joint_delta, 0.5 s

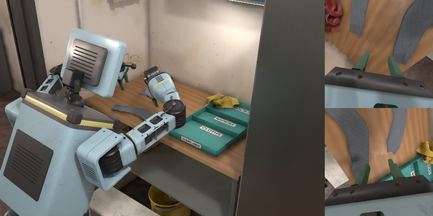R joints 131 14 -85 77 -101 81 -17, 645 -22 129, 43 12 -89, 89 -20 41, 53. L joints 130 36 -84 74 -102 91 -33, 676 275 130, 35 8 -93, -88 -32 -35, 53. Torso joints 364. Base. Camera -620 -1073 969, 68 56 -47, 63 -77 0

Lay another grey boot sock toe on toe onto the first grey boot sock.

R500500500500500500502497 L500498500498500500500497 B500500500
